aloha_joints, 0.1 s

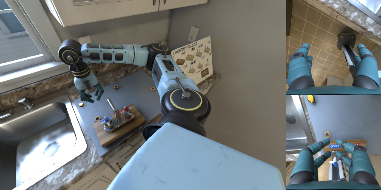R joints 82 62 -74 107 -90 100 -15, 457 -277 171, -2 1 -100, -51 -86 0, 13, tips 19 -16 130, 19 14 129, -19 13 129, -19 -13 129. L joints 4 120 21 117 -52 96 -56, 351 321 329, 0 0 -100, 0 -100 0, 112, tips 19 66 131, 19 -66 131, -19 -66 131, -19 66 131. Torso joints 779. Base. Head -63 47. Camera 90 -71 564, 31 -61 -73, -89 -45 0
[0.074, 2.089, 0.365, 2.042, -0.908, 1.683, -0.982, 1.00, 0.019, 0.066, 0.131, 0.019, -0.066, 0.131, -0.019, -0.066, 0.131, -0.019, 0.066, 0.131, 1.438, 1.086, -1.290, 1.862, -1.570, 1.750, -0.269, 0.12, 0.019, -0.016, 0.130, 0.019, 0.014, 0.129, -0.019, 0.013, 0.129, -0.019, -0.013, 0.129, 0.779, 0.000, 0.000, 0.000, -1.099, 0.821]

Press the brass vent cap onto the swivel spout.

[0.075, 2.093, 0.370, 2.035, -0.901, 1.690, -0.985, 1.00, 0.019, 0.066, 0.131, 0.019, -0.066, 0.131, -0.019, -0.066, 0.131, -0.019, 0.066, 0.131, 1.424, 0.885, -1.379, 1.517, -1.674, 1.642, -0.400, 0.22, 0.019, -0.020, 0.131, 0.019, 0.021, 0.131, -0.019, 0.020, 0.131, -0.019, -0.021, 0.131, 0.775, 0.000, 0.000, 0.001, -1.098, 0.821]
